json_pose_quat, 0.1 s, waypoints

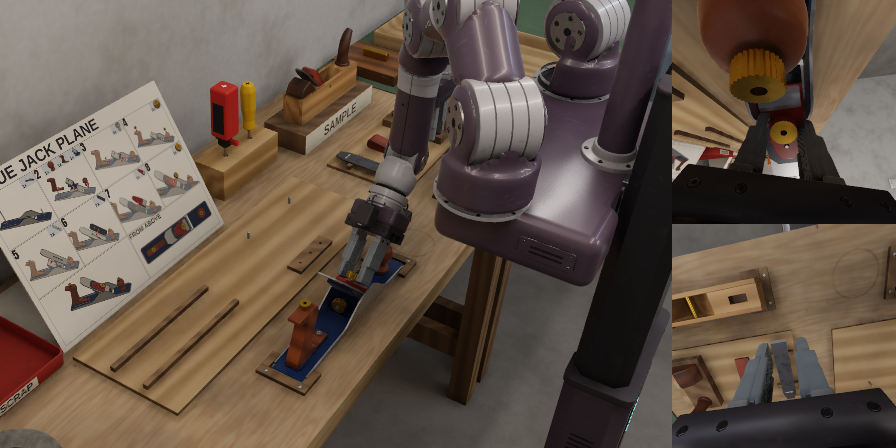R 319 -257 1016, 0 0 -100, 0 100 0, 28. L 281 102 915, 0 71 -71, -95 21 22, 33. Base. Camera -217 1101 1836, 38 -71 -59, -86 -51 5
{"right": {"position": [0.319, -0.257, 1.016], "rotation": [0.001, 0.001, 1.000, 0.000], "gripper": 0.028}, "left": {"position": [0.281, 0.102, 0.915], "rotation": [0.225, -0.544, 0.746, 0.311], "gripper": 0.033}, "base": [0.000, 0.000, 0.000]}

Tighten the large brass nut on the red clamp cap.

{"left": {"position": [0.280, 0.103, 0.915], "rotation": [0.224, -0.538, 0.750, 0.312], "gripper": 0.023}}
